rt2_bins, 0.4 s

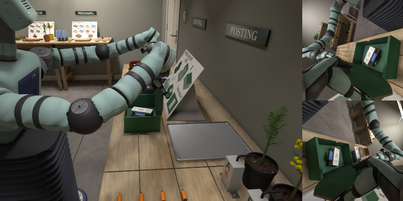R 639 -62 1015, 37 13 -92, -33 94 0, 81, tips 12 -10 103, 18 88 105, 3 90 105. L 658 171 1014, 35 -18 -92, 45 89 0, 81, tips 12 11 103, 18 -87 105, 3 -89 105. Base. Camera 497 -754 1318, 13 89 -44, 99 -14 1

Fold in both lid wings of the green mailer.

0 121 132 127 129 123 81 0 128 128 128 128 128 128 128 128 128 121 125 128 126 124 176 0 128 128 128 128 128 128 128 128 128 128 128 128
